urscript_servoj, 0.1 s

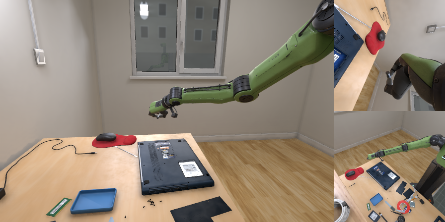R joints 14 48 62 -44 1, 478 -693 881, -17 -69 -70, 97 -26 2, 1, tips 18 35 106, 18 56 108, 7 44 66, -10 42 59. Torso joints 747. Camera 543 244 1181, -11 -96 -27, -99 12 1
servoj([0.2386, 0.8379, 1.0743, -0.7629, 0.0252])
rq_move(252)
set_thumb([0.018, 0.035, 0.106])
set_index([0.018, 0.056, 0.108])
set_middle([0.007, 0.044, 0.066])
set_ring([-0.010, 0.042, 0.059])
set_torso([0.747])

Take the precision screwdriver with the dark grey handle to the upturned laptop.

servoj([0.2284, 0.8358, 1.1049, -0.7910, 0.0594])
rq_move(254)
set_thumb([0.018, 0.036, 0.105])
set_index([0.019, 0.053, 0.106])
set_middle([0.006, 0.045, 0.066])
